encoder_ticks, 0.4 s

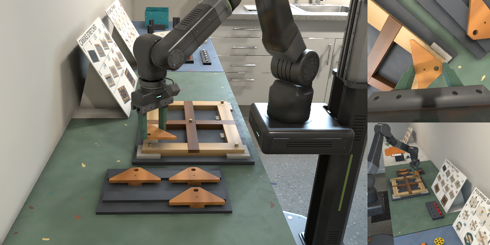R joints -38 42 81 0 57 -96, 516 272 925, 0 0 -100, 72 70 0, 58. Torso joints 455. Base. Camera 468 1238 1396, -3 -91 -42, -100 3 2
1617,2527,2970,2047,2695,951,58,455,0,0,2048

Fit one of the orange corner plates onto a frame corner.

1618,2530,2973,2046,2690,939,48,455,0,0,2048
